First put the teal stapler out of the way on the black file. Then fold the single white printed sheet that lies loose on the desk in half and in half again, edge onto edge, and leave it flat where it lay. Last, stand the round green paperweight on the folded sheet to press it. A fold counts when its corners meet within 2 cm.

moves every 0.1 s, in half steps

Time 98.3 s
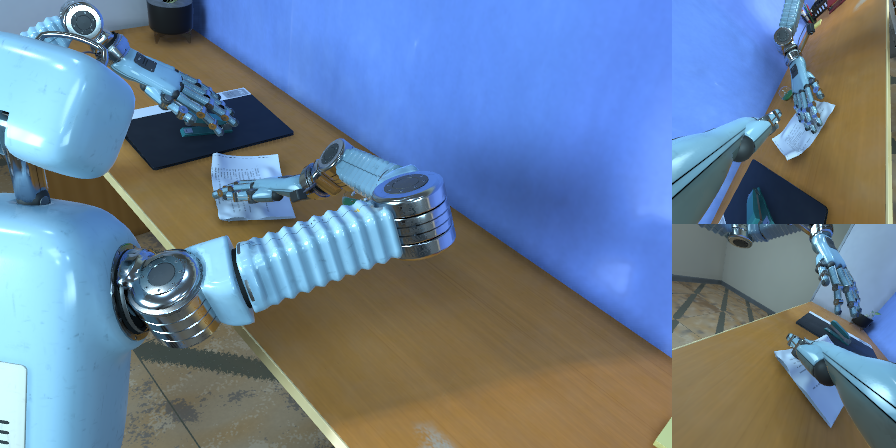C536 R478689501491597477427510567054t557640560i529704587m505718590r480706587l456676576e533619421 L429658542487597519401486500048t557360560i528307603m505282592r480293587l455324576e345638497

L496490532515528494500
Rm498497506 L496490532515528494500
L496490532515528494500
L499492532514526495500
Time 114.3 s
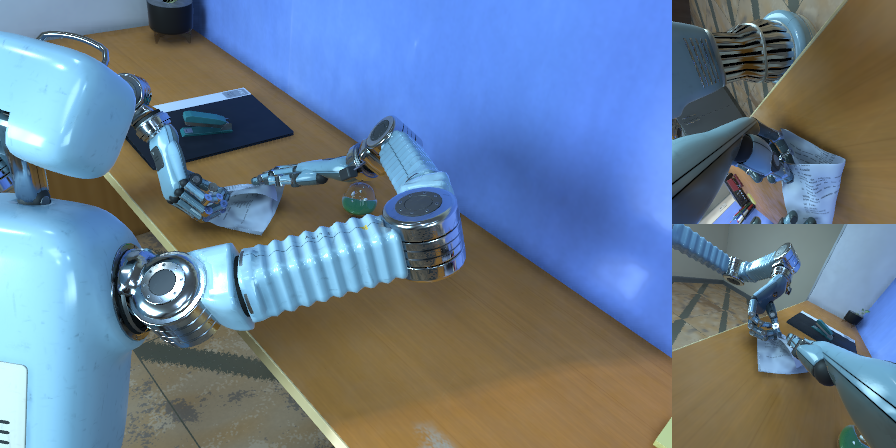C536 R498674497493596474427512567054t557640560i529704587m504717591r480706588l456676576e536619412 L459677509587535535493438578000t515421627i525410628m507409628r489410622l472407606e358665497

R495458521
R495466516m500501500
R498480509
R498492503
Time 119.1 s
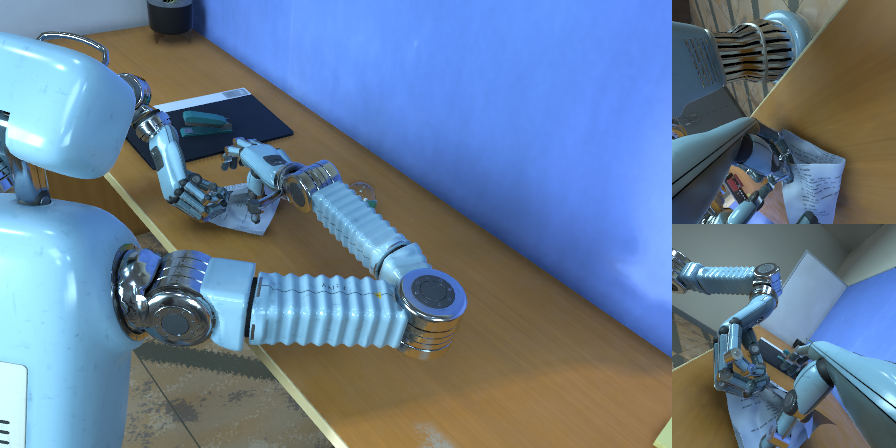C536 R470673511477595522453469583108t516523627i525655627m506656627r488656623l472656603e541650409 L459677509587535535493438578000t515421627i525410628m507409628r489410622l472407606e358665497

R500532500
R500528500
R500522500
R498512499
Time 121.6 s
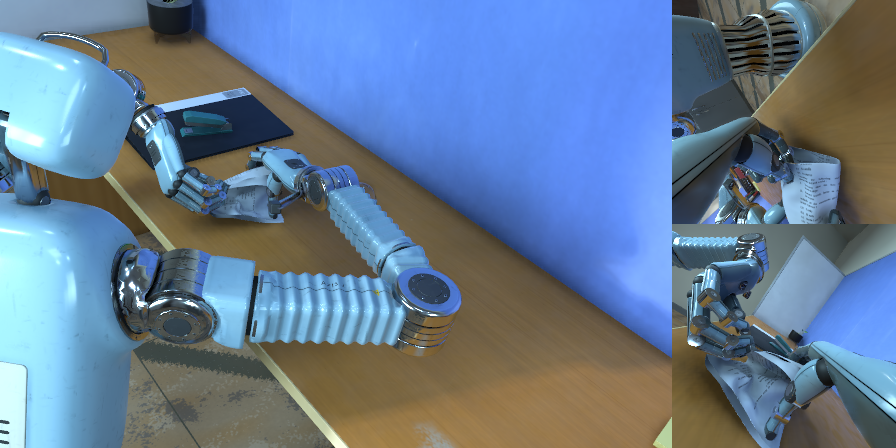C536 R479680521479595521456471585077t516541628i525636627m506632627r488632623l472634606e540653413 L458674511587534536488444582000t515421627i525410628m507409628r489410622l472407606e357666496

R505504494498504499500
R504504495t500505500
R504504495498504499500i500496500r500499500
R504504495498504499500t500512501i500489501m500494500l500499500
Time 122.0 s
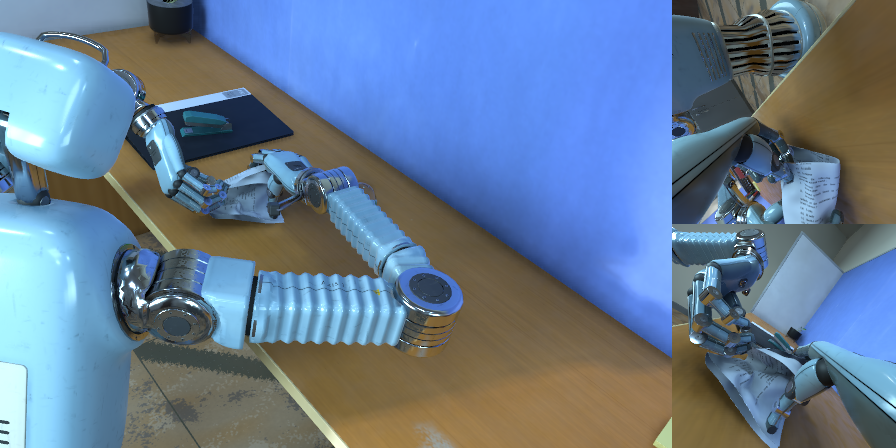C536 R480680520480596521459473587073t516546628i525641627m506632627r488631622l472634606e540651412 L458674510587534536488444582000t515421627i525410628m507409628r489410622l472407606e357666496

R504504495498502499500t500521500i499481501m500490499r500498500l500498500
R504504495498502499500t501521499i499481501m500490499r500496500l500496500 L500502497502500501500
R502504494498502499500i499487500m500491500r500493500l500493500 L501506496504500501500
R502502494497500498500t500513497i500486498m500486500r500483500l500484500 L500506497504500501500
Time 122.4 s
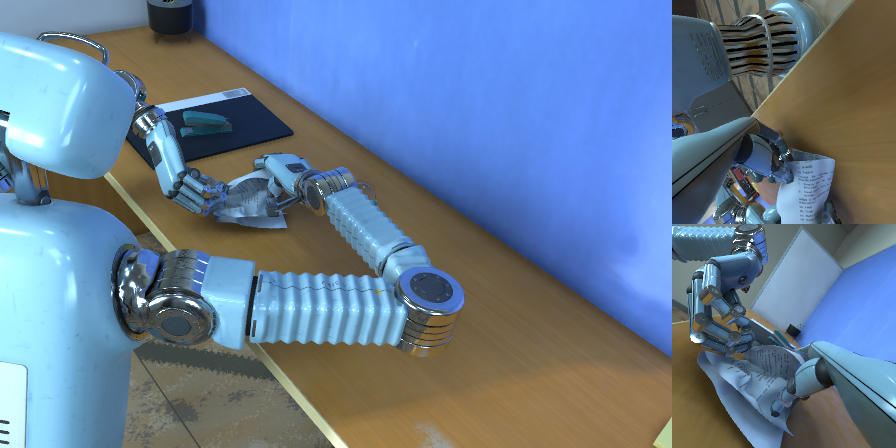C536 R481681519482596520460474588040t517566628i524625628m506620626r489627622l472629606e541650411 L458675510587534537488443581000t515421627i525410628m507409628r489410622l472407606e357666496

R501502496496500499500t500506498i500489498r500484500l500485500 L498506496504500501500e491496498
R502502497494500498500t499503499i500492499m500492500r500488500l500488500 L499506494504498501500
R502504497494500498500i500494500m500496501r500493500l500493500 L499506494504498501500
R502502497497500498500t499500500i500495500r500495500l500495500 L498504499502500501500
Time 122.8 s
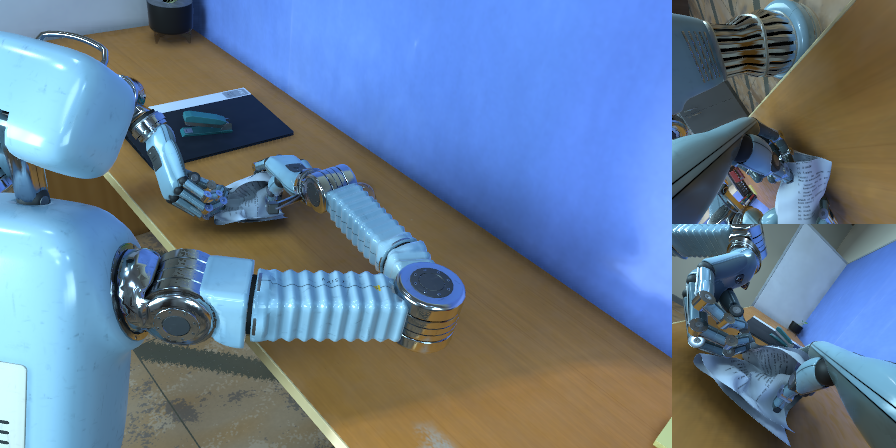C536 R482682518483597516460478589026t517571626i525619627m506608627r489610623l472612606e541649411 L458676509586533539487440579000t515421627i525410628m507409628r489410622l472407606e356666496

Rt500499500 L498502499
Rr500498500
R500502500l500499500
Ri500497500
R501500498t500499500m500501500r500501500l500500501
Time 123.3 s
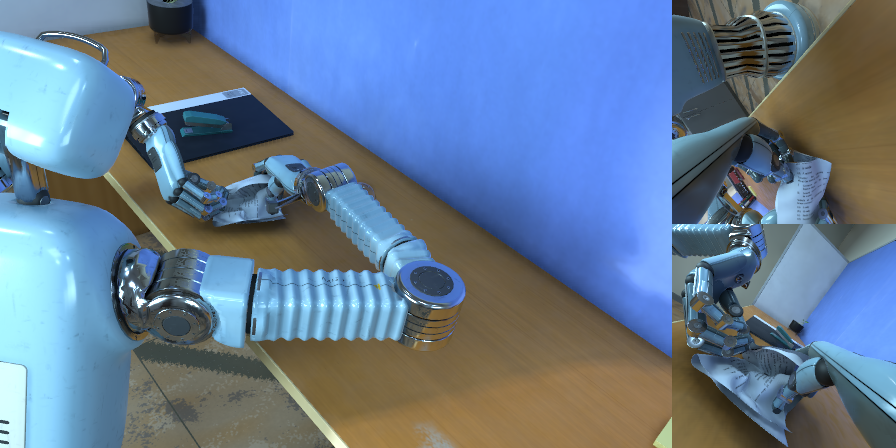C536 R482682517484597516460479589027t517569626i525618627m506607627r489607623l472609606e541648411 L458676509586533538488440579000t515421626i525410628m507409628r489410622l472407606e356666496

R500492497t499487503i500508502m501513502r500513503l500513506
R498484499t499468503i500521502m501534503r500531503l500534504
R499480502t500459500i500534500m500542500r500538502l499539498
R499480502t500467498i500527498r500527498l501529491
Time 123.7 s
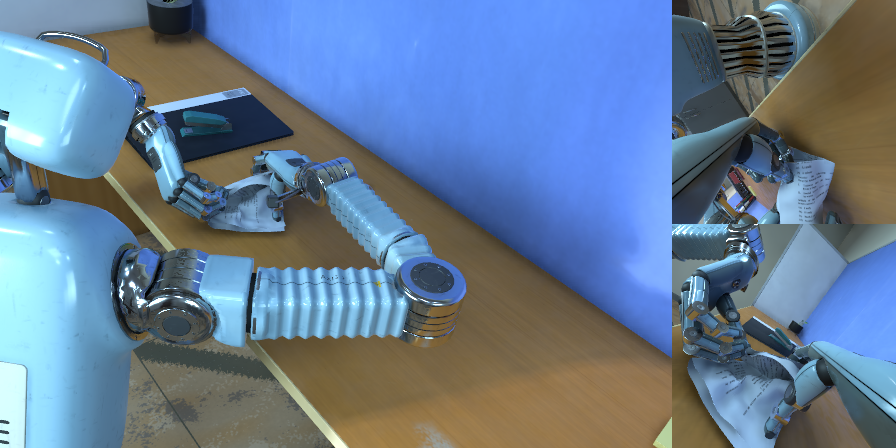C536 R482679517484597515459479589094t516535629i525646629m507645630r489642626l471648608e541646411 L458676509586533538488440579000t515421626i525410628m507409628r489410622l472407606e356666496

R497482500502498501500t500481497i500516498m499517497r500518496l501513493
R497484500t500491498m500507498r500511497
R497486500503498502500
R497486500505496504500
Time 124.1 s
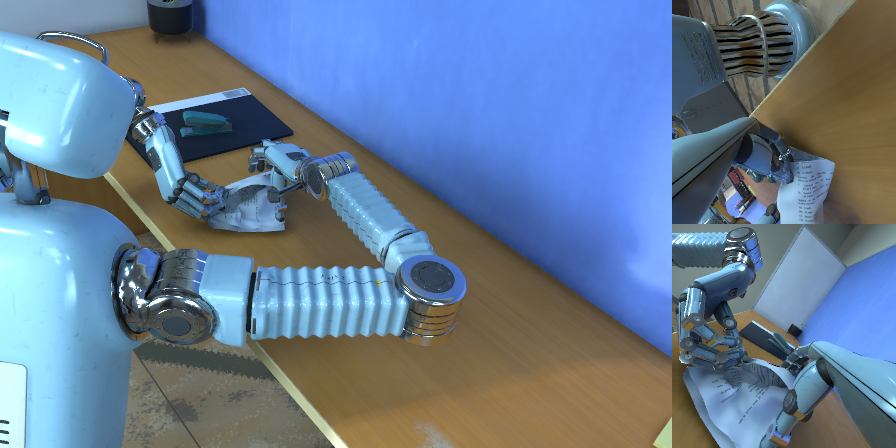C536 R481675518482597517458477588108t516522626i525656628m506655627r488656623l472656603e541646411 L458676509586533538488440579000t515421626i525410628m507409628r489410622l472407606e356666496

R498488503505496504500t500501500
R498488503504498501500t500501500
R496488502504498501500
R496486502505498504500
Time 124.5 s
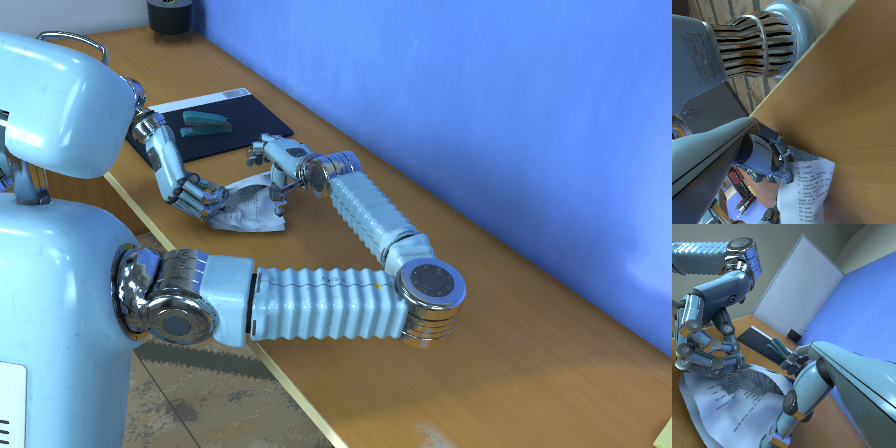C536 R481673518481596519457474586108t516523626i525656628m507656627r488656623l472656603e541647411 L458676509586533538488440579000t515421626i525410628m507409628r489410622l472407606e356666496

R496486502505496504500
R497490500
R497494500
R499498502502500501500
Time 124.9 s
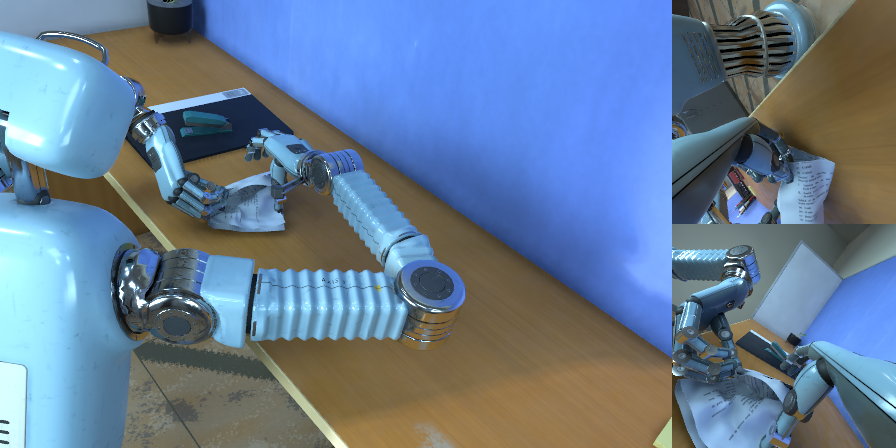C536 R480671519479595521456471585108t516523626i525656628m507656627r488656623l472656603e541648412 L458676509586533538488440579000t515421627i525410628m507409628r489410622l472407606e356666496

R500500500
hold
Rt500507500i499492500m500493500r500493500l500493503
R499502494t500509502i499488499m500488500r500488500l500492503
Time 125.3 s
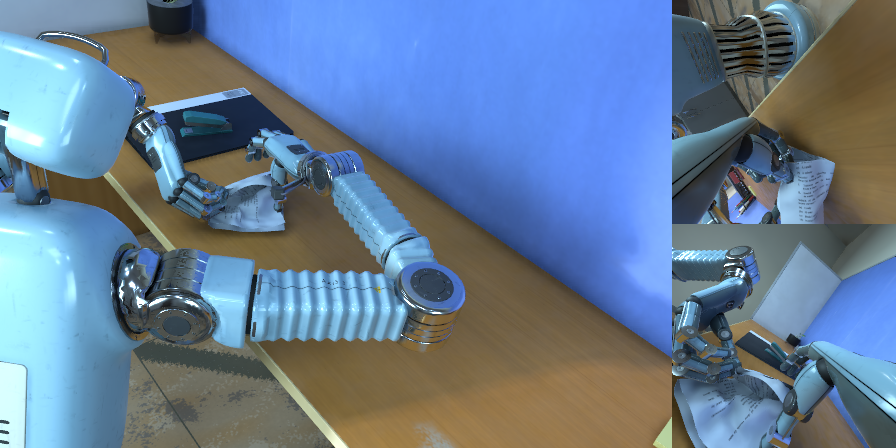C536 R480671519478595522456471585108t516527627i525650628m506651627r488652623l472651606e541649412 L458676509586533538488440579000t515421626i525410628m507409628r489410622l472407606e356666496

R500504490498502499500t500510500i500489499m500488500r500489500l500493501
R501506488t500507502i500498500m500497500
R501508488498502499500t500511503i500494502m500496501l500499500
R502510487t500502499i500499500m500499500
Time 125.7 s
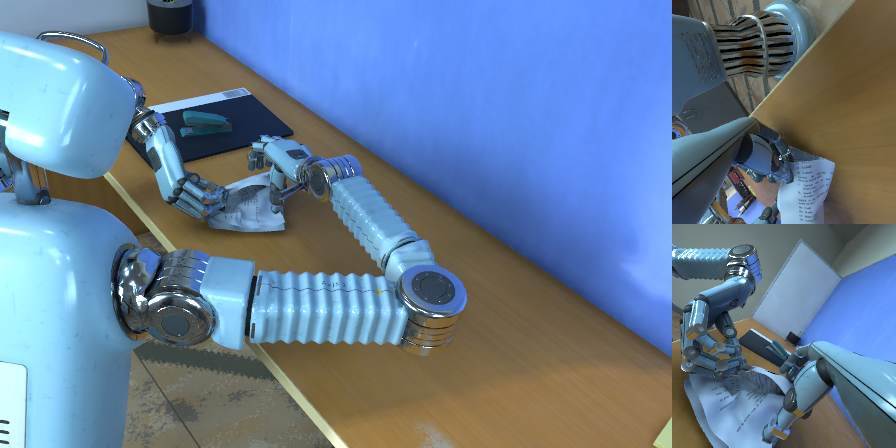C536 R480673517479596521457472586088t516538630i525641628m506643627r489643623l472646606e541648409 L458676509586533538488440579000t515421626i525410628m507409628r489410622l472407606e356666496

R501508486500502500500t500506501i500493501m500496500
R501506488500502500500t500495499i500502499m500500499
R500506490498502499500t500498498m500501500
R499506492t500497497i500503499
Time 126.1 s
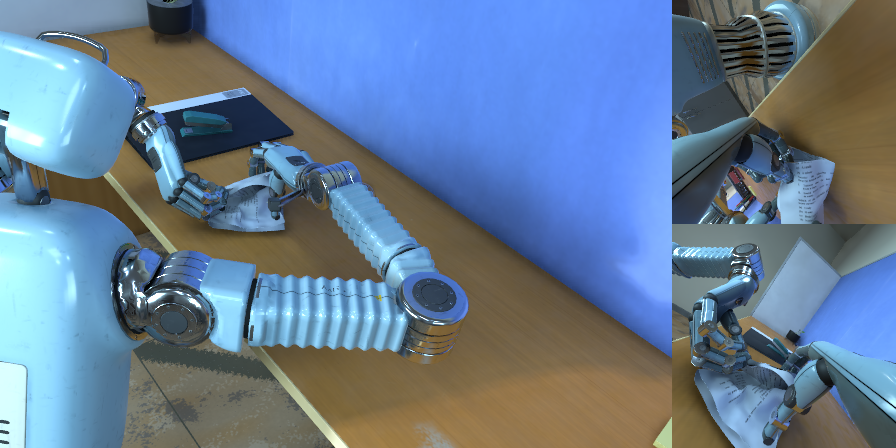C536 R481674514480596521458472586090t516535629i525641628m506642627r489643623l472646606e541649407 L458676509586533538488440579000t515421626i525410628m507409628r489410622l472407606e356666496

R499506494t500501498
R500514497
R500522500e501504496
R500526500e501504496
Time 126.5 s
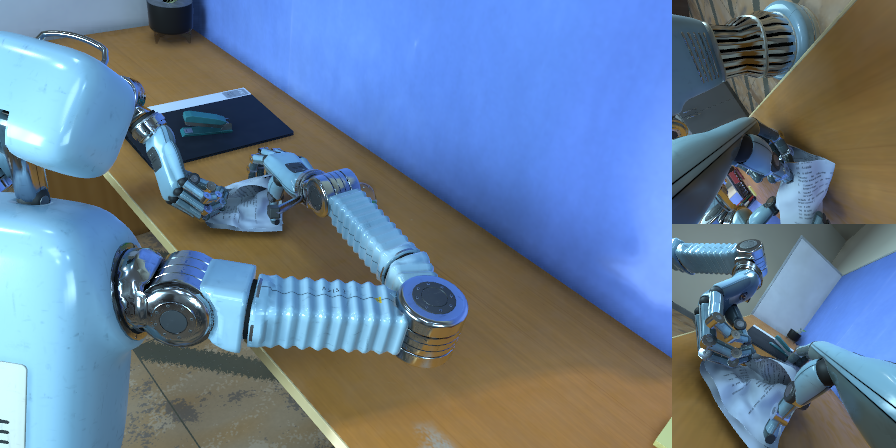C536 R481677514480596521458472586090t516536627i525642627m506643627r489643623l472646606e541650406 L458676509586533538488440579000t515421626i525410628m507409628r489410622l472407606e356666496

R500524497
hold
R500506500
hold
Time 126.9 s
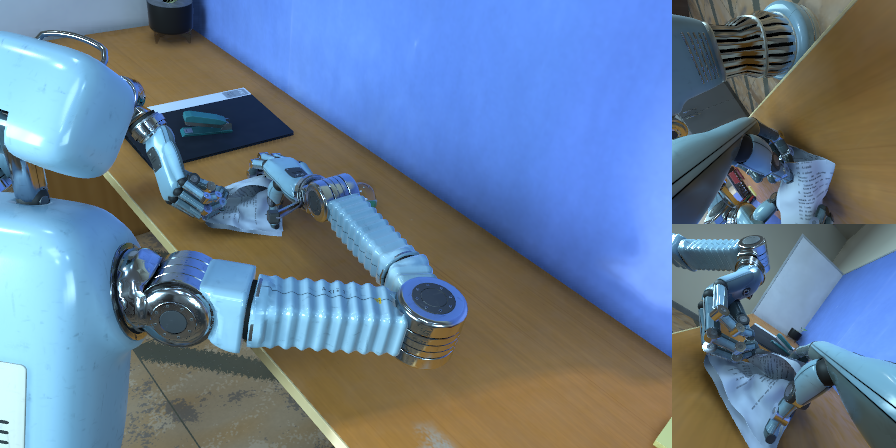C536 R481680514480596521458473587090t516536627i525642627m506643627r489643623l472646606e541650406 L458676509586533538488440579000t515421626i525410628m507409628r489410622l472407606e356666496

hold
Ri500491501m500490500r500492500l499501498
Ri501485502m500485501r500485502l496497501
Ri501485502m501485500r499485502l496487507
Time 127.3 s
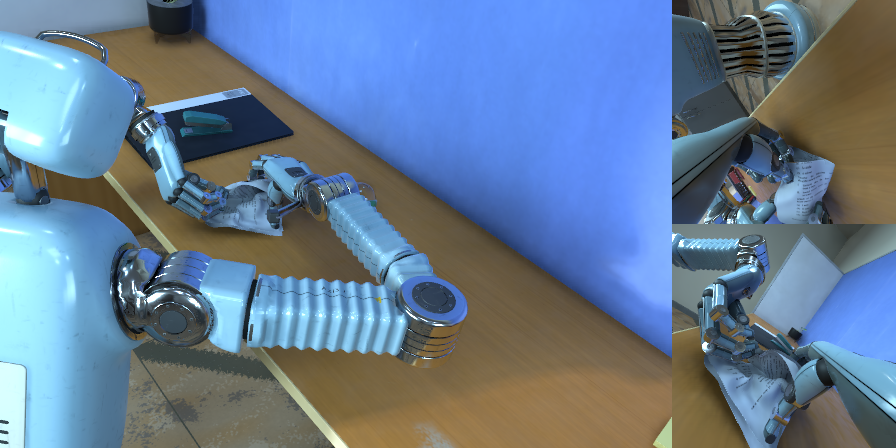C536 R481680514480596520458473587082t516536627i525635628m506634627r489635623l471646606e541650406 L458676509586533538488440579000t515421626i525410628m507409628r489410622l472407606e356666496

Ri500485501m500486499r500486501l496487507
Ri499488500m500487499r500486500l498487506
Ri499491499m500488500r500486499l500492502
Ri500493499m500489501r500486498l501494501
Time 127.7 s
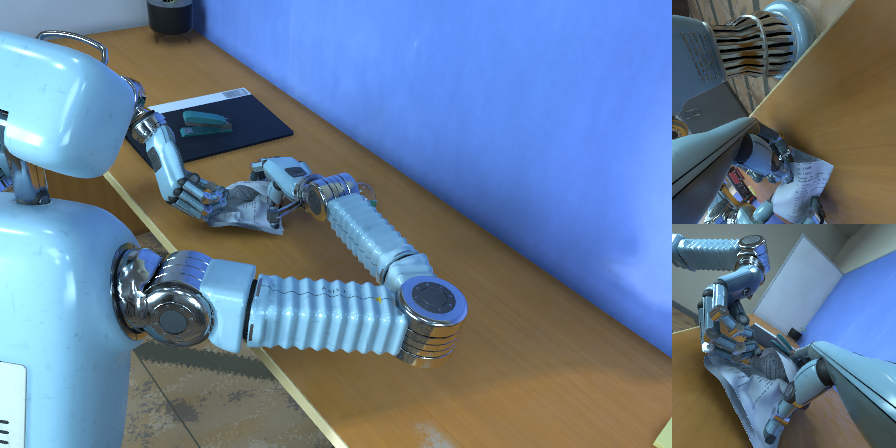C536 R480680514480596521458473587067t516535627i525622628m507617627r488614624l467628614e541650406 L458676509586533538488440579000t515421626i525410628m507409628r489410622l472407606e356666496

Rm500491500r500487498l501496500
Rr501489499l501496500
Rl501496500
Rr500496500l501496500
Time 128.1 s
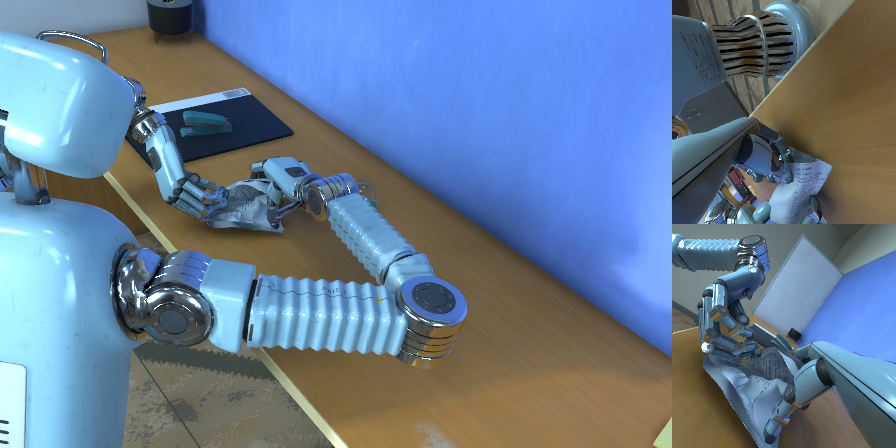C536 R481680514480596521458472586063t516535627i525618628m507611627r489603623l469623614e541650406 L458676509586533538488440579000t515421626i525410628m507409628r489410622l472407606e356666496

Rl501496499
Ri500510500m500509500r500510500l504506495
Ri499515499m499514502r500513502l503511496
Ri499515499m499514502r500513501l503512495
Ri499513499m500514501r500512500l501509496
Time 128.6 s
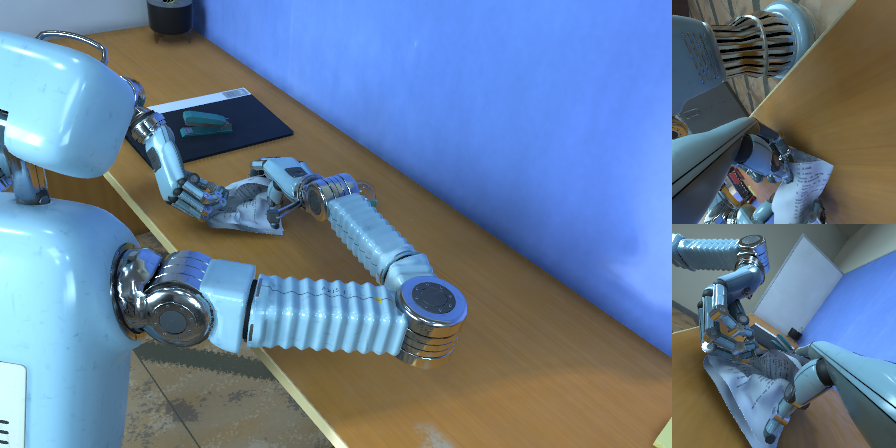C536 R481680514480596521458473587076t516536627i525632627m506624629r489615624l472631609e541650406 L458676509586533538488440579000t515421626i525410628m507409628r489410622l472407606e356666496

Ri500510500m500512499r500510498
Ri500508500m500510498r500508499
Ri500506500r500504499
Ri500506500
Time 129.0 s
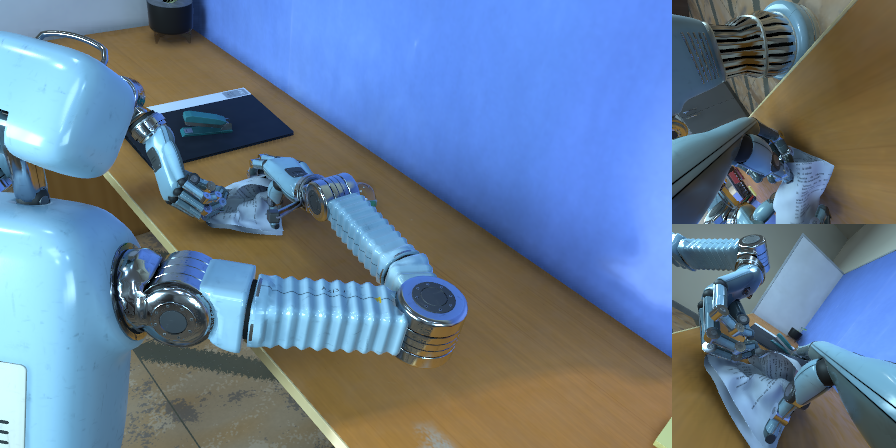C536 R481680514480596520458473587088t516536627i524643627m506637628r488625623l473636606e541650406 L458676509586533538488440579000t515421626i525410628m507409628r489410622l472407606e356666496

Ri500505500
Ri500505500
Ri500504500
hold
hold
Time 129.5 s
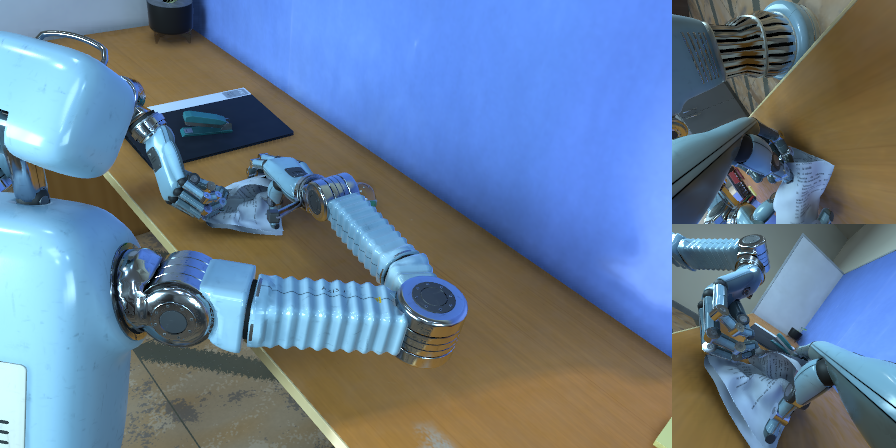C536 R481680514480596520458473587092t516536627i525651627m506638627r488625622l473636606e541650406 L458676509586533538488440579000t515421626i525410628m507409628r489410622l472407606e356666496

R498488499498500499500
R494474501494498495500
R486470502487494488500t500499500
R482478504479490482500
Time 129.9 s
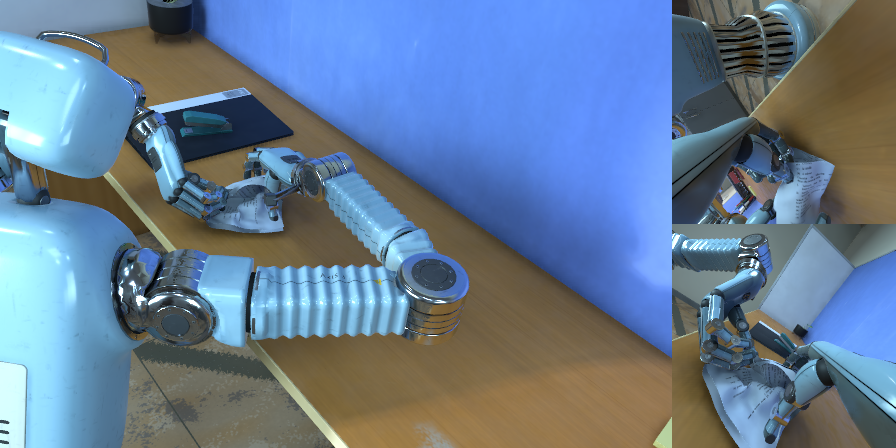C536 R479676513486598512454483587092t516536627i525651627m506638627r489626622l473636606e541643410 L458676509586533538488440579000t515421626i525410628m507409628r489410622l472407606e356666496

R482482504477488478500
R482484504477488478500
R480484503475488479500
R479484505475488479500
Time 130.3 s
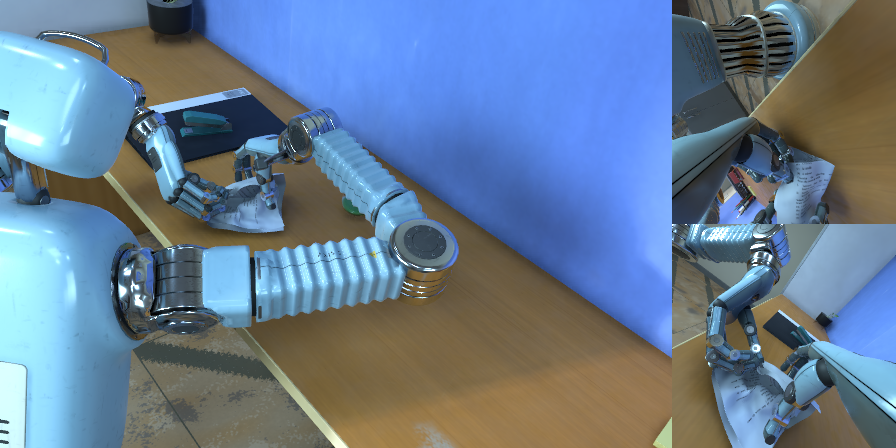C536 R476673513503600492445508583093t516535627i525651627m506638627r489626622l473636606e539640425 L458676509586533538488440579000t515421626i525410628m507409628r489410622l472407606e356666496

R478484503477488478500
R480486503478490479500
R489490502487494488500
hold
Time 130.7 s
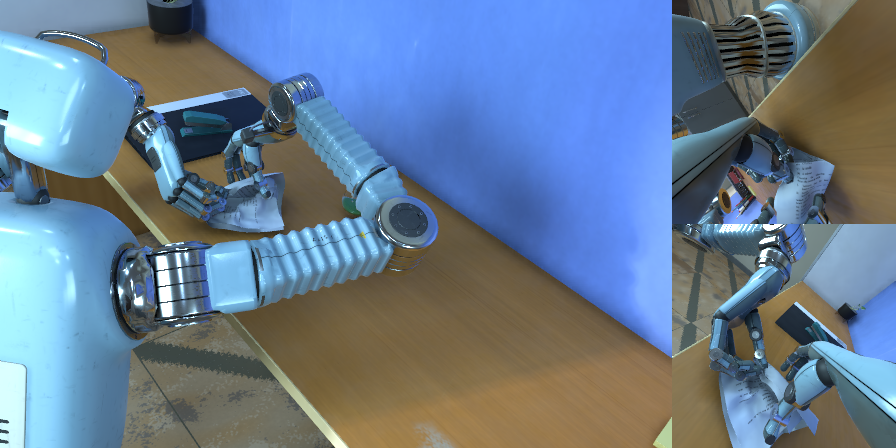C536 R473670513515597479442526577093t516535627i525651627m506638627r489626622l473636606e534642441 L458676509586533538488440579000t515421626i525410628m507409628r489410622l472407606e356666496

R498498499
hold
hold
R500500500507504508500t500505500i500494500m500494500r500494500l500494500
R502500501514506515500t500511501i500488500m500488500r500488500l500488500
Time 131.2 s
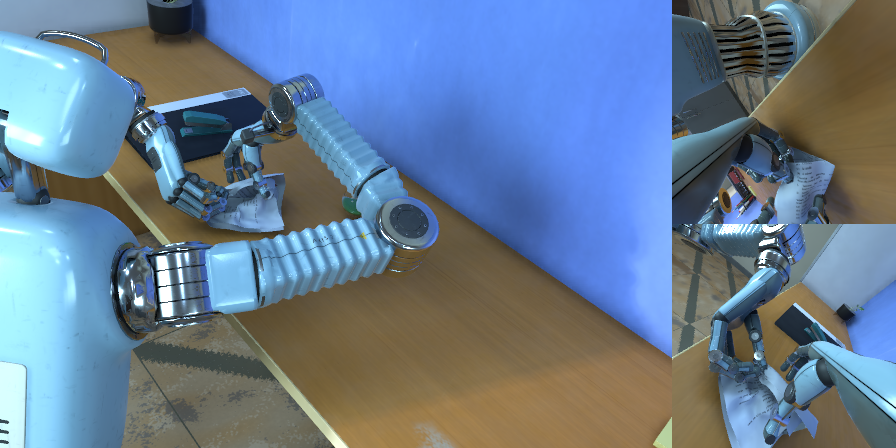C536 R473670514513597481443523579091t516536627i524650627m506637627r489624622l473635606e534642439 L458676509586533538488440579000t515421626i525410628m507409628r489410622l472407606e356666496

R503500500514506518500t500512501i500488500m500488500r500488500l500488500
R501500498513508520500t500512500i500488500m500488500r500488500l500488500
R501500498515508521500t500512500i500488500m500488500r500495500l500488500
R501500498516508519500t500512499i500488500m500488500r500496500l500489500
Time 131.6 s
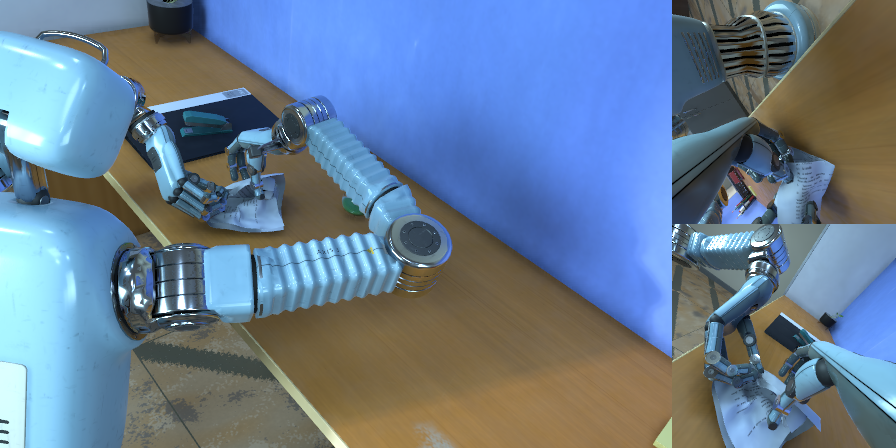C536 R473670514498600492445505583058t516552628i524633627m506620627r489609622l472618606e538642429 L458676509586533538488440579000t515421626i525410628m507409628r489410622l472407606e356666496

R500502500516508519500t500512499i500488500m500488500l500495500
R500502500513508520500t500512499i500488500m500495500l500497500
R501502498513506520500t500510501i500488500m500495500
R501502498516506519500t500506501i500488500
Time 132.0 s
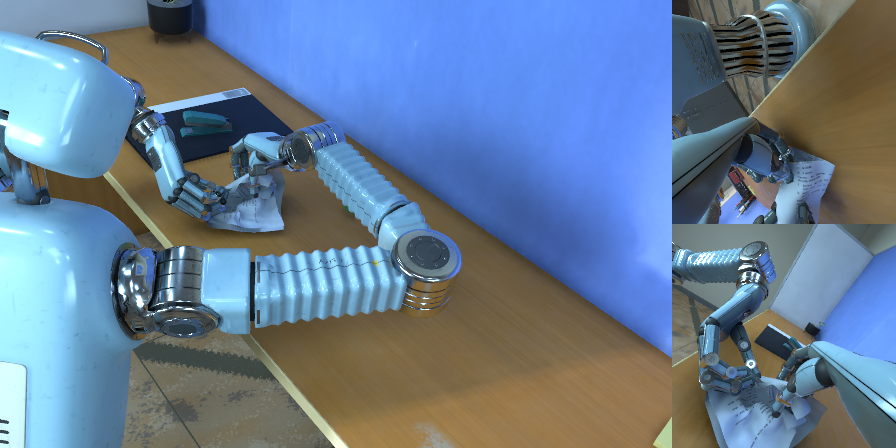C536 R472671515483598504450488586031t516566627i524617627m506610627r489608622l472611606e540642419 L458676509586533538488440579000t515421626i525410628m507409628r489410622l472407606e356666496

R500502500516508519500i500490500
R500504500514508518500t500502499i500495500
R500504500514508518500t500505500i500499500m500499500r500496500l500496500e503516472
R500504500513508520500t500513497i500495499m500496499
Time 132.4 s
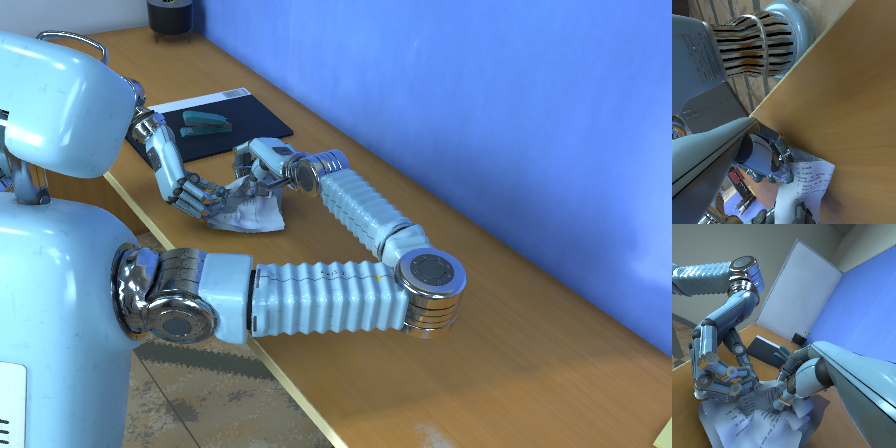C536 R472671515470594517458471586021t516571628i525609627m506608627r489607622l472610606e541644412 L458676509586533538488440579000t515421626i525410628m507409628r489410622l472407606e356666496

R500502500513506520500t501516495i499492498m500494498
R500502500512506517500t501514494i499489498m500491499r500493500l500493500
R498500499507504510500t500504498i500495500m500494500
R499500502t500498501i500499501m500498501
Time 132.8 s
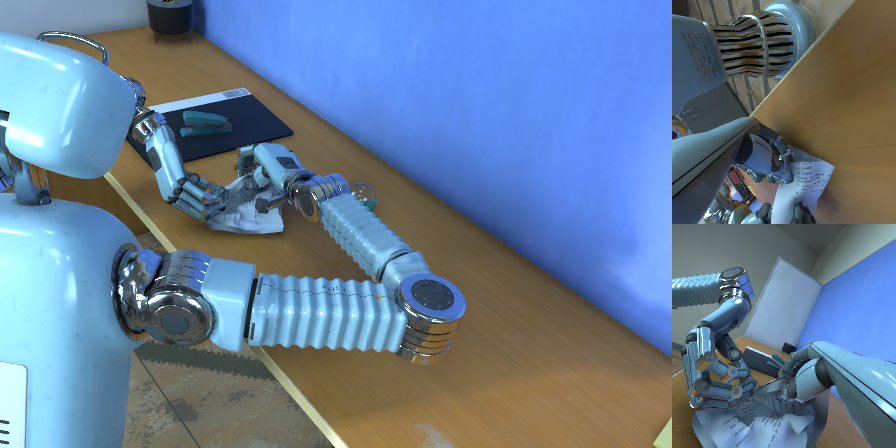C536 R471671516460588526466460585000t517585623i524601626m506600626r489601623l472604606e541651408 L458676509586533538488440579000t515421626i525410628m507409628r489410622l472407606e356666496

Rt500496502i500501501l500498500
R502500501t500496501r500499500
R500498500t500497501l500499500
R499498502i501501500
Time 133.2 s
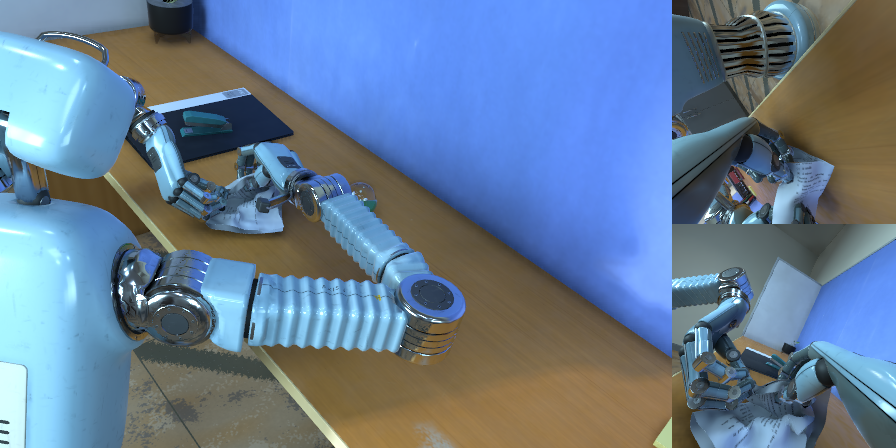C536 R471671516460588526466459585004t517581625i524602627m506600627r489598622l472601606e541651408 L458676509586533538488440579000t515421626i525410628m507409628r489410622l472407606e356666496

R499498502t500498501
Ri500501500m500501500
R500498500t500499500i500501500
Rt500499500
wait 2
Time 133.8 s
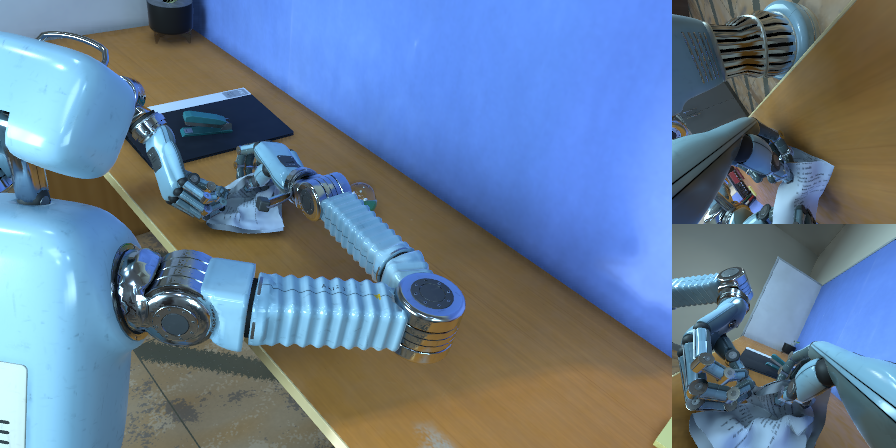C536 R471671517460588526466460585008t516578626i525603627m506601627r489598622l472600606e541651409 L458676509586533538488440579000t515421626i525410628m507409628r489410622l472407606e356666496

R507496500
R513492502
R516492502
R516492502e502498491
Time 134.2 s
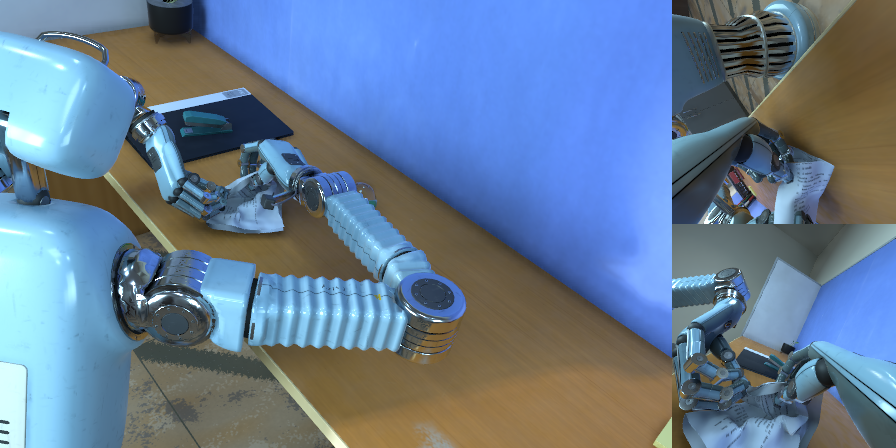C536 R474670517460588526466460585008t516577626i525603627m506601627r489598622l472600606e541651408 L458676509586533538488440579000t515421626i525410628m507409628r489410622l472407606e356666496

R516492502e502500491
R516492502i500501500e500504497
R518494503
R516494502
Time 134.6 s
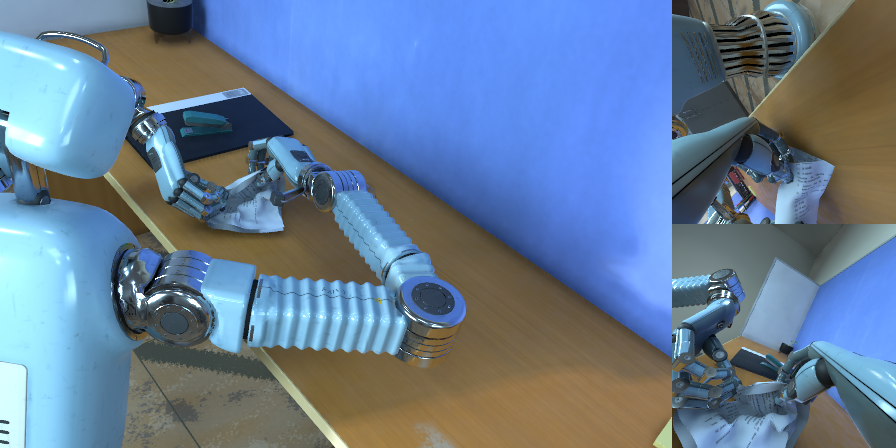C536 R477669518460588526466460585008t516577626i525604627m506601627r489598622l472600606e541652407 L458676509586533538488440579000t515421626i525410628m507409628r489410622l472407606e356666496

R516492502
R516492502
R516492502
R516494502
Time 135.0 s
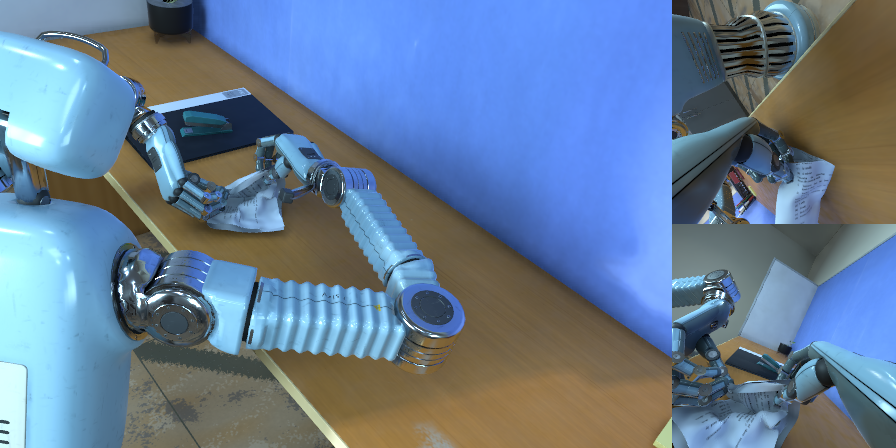C536 R481667518460588526466459585009t517577626i525604627m506601627r489598622l472600606e540655407 L458676509586533538488440579000t515421626i525410628m507409628r489410622l472407606e356666496

R510496500
hold
hold
hold
